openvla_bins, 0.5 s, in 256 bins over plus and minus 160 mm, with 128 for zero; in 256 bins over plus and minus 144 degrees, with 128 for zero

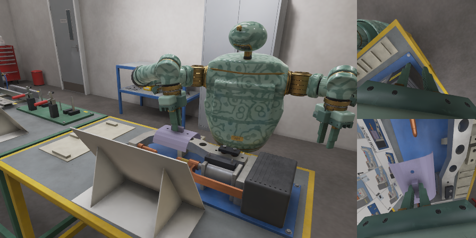R -6 28 822, 13 95 28, 51 -30 81, 13. L 495 78 769, -1 93 36, 19 36 -91, 30. Base. Camera 545, 2 -93 -36

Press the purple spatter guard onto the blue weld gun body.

221 151 97 128 128 128 0 128 128 128 128 128 128 71 128 128 128
